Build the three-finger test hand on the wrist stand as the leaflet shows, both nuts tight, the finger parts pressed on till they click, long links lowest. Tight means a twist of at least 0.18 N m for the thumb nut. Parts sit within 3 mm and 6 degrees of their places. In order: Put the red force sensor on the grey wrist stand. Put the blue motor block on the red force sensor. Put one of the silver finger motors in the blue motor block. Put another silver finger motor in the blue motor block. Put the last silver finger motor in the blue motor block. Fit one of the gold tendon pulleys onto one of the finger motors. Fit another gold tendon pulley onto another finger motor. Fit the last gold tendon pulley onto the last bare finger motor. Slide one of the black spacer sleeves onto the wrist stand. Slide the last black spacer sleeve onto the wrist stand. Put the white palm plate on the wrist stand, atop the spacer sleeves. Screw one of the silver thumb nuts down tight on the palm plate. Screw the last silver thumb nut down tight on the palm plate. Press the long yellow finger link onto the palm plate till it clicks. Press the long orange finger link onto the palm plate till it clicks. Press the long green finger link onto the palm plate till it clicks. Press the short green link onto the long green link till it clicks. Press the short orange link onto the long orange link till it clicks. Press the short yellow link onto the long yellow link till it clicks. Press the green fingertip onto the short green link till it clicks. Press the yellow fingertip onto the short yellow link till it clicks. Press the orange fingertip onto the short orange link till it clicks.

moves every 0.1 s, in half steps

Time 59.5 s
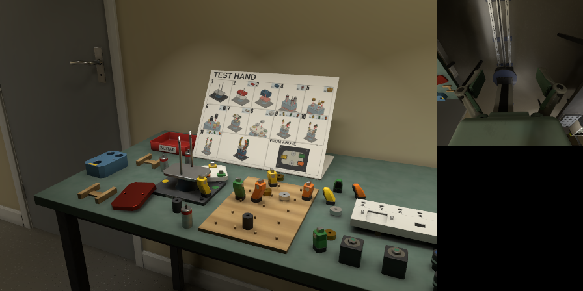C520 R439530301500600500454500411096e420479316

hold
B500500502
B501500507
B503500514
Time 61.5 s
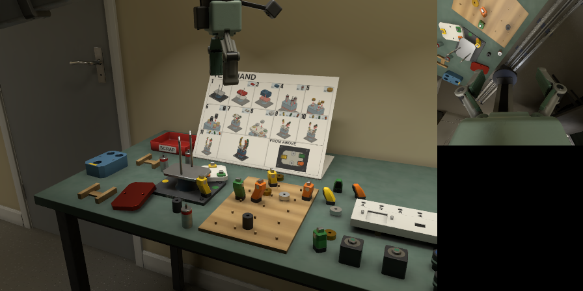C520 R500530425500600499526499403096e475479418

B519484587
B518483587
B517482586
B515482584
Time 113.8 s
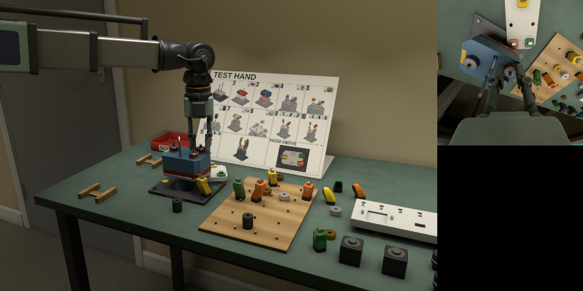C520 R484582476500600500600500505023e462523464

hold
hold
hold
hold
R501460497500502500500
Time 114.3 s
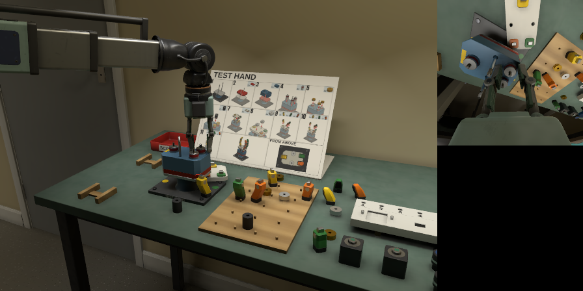C520 R484582476500600500600500505032e462523464

R507426497500506500500
R534424504500520500500
R568454513500536500500
R607490524500548500500
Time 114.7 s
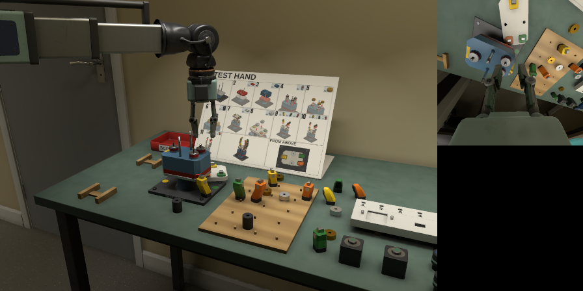C520 R489572476500600500600500495032e467514465

R629510530500554500509
R640520532500556500500
R643524533500554500500
R636526531500552500500
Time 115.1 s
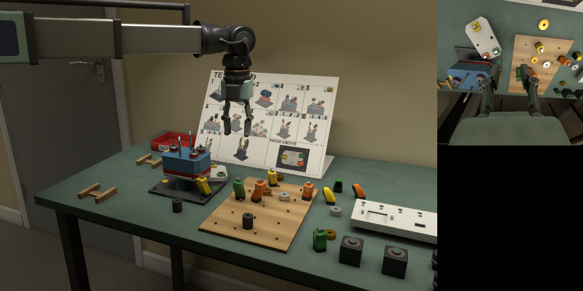C520 R512574482500600500593500463041e489516471

R624528529500548500500
R606540526500542500500
R590552524500534500500
R568568520499526498500
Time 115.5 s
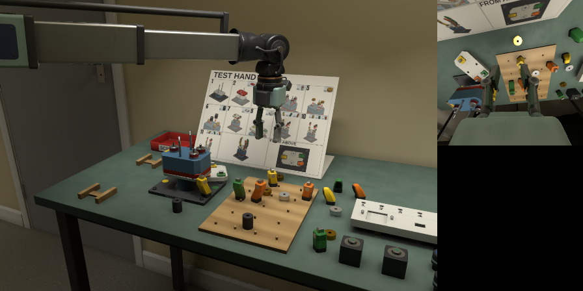C520 R531581486499600500580500441041e509522476

R550578516499520498500
R532580509
R519576505502508499500
R509562501
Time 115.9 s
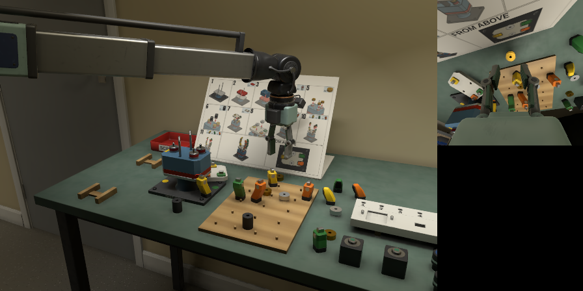C520 R539594488500600499575500433041e516533478

R503546501
R501526502
hold
hold
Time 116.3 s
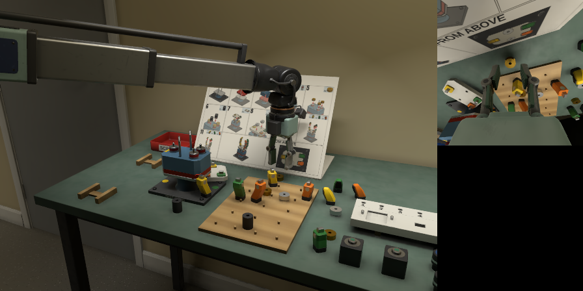C520 R539600488500600500574500433041e516539478

R500500500
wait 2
R498514494
R496526491497500499500
R497540493
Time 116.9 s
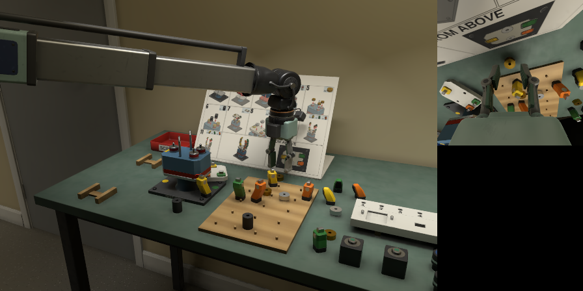C520 R539602487500600500574500433041e516541478

R497544497
R498538501
R500528500
hold
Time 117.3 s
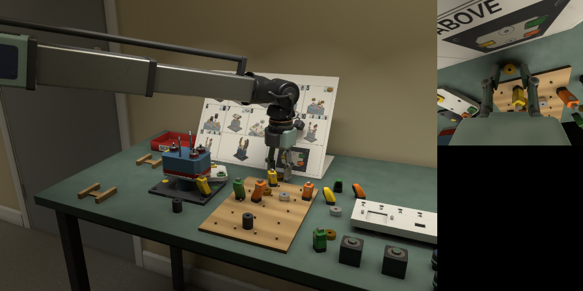C520 R538609487500600499574499433041e516546478

R500506500
hold
R500500500500500500460
hold
hold
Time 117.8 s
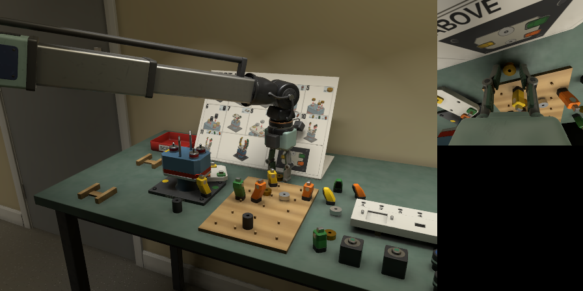C520 R538609487500600499574499433030e516547478

hold
hold
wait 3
R497472499
R495440498
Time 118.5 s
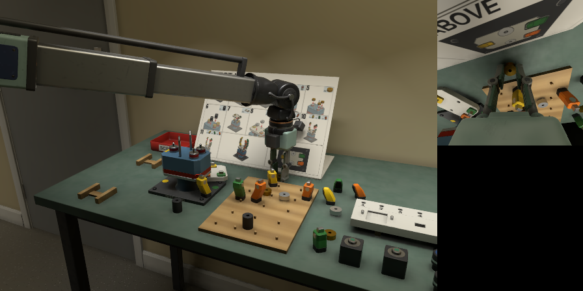C520 R538608487500600499574499433022e516546478

R481408490500502500500
R465396484500504500500
R445402475501506502500
R425414470501510502500
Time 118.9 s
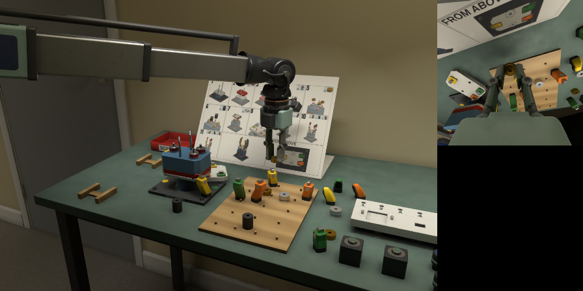C520 R533592485500600499573499431022e510532475

R404428466500512500500
R388436463500514500500
R380444460500516500500
R378450459501516502500
